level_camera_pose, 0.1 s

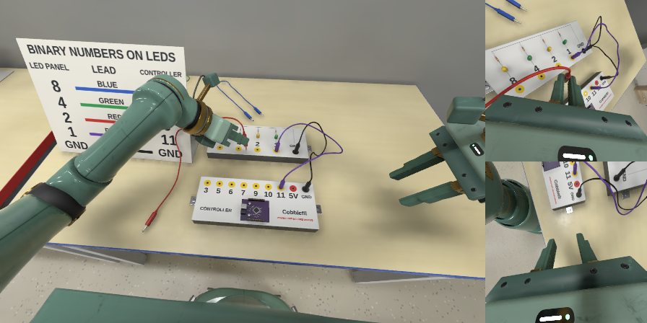R 282 301 150, -35 94 3, 9 0 100, 40. L -3 371 319, 66 72 22, 60 -33 -73, 9. Base. Head 5 56. Camera 485, 0 83 56, 100 0 0
R570575287465594503509500600040 L499593330566572522560467427009 B500500500 E500500

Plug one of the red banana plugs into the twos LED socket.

L503593332566571524553478418000
